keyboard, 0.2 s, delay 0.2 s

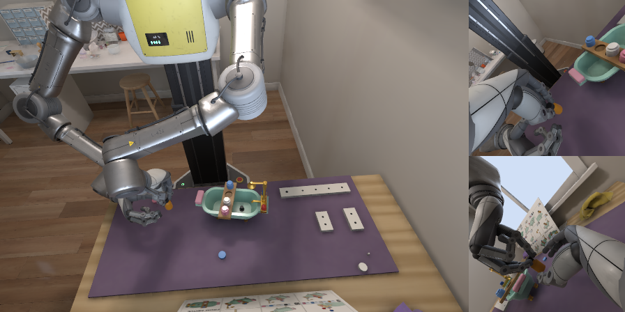R -287 672 433, 99 9 6, 6 0 -100, 44, tips 14 21 134, 26 81 135, 7 81 135, -11 44 71. L -256 638 437, -7 100 -7, -19 -8 -98, 7, tips 16 -36 134, 26 -61 136, 7 -58 135, -12 -46 60. Base. Camera 780, -4 72 69, 100 5 0

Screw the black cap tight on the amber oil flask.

R> d9 f2 w1 L> k1 q8 j1 x7
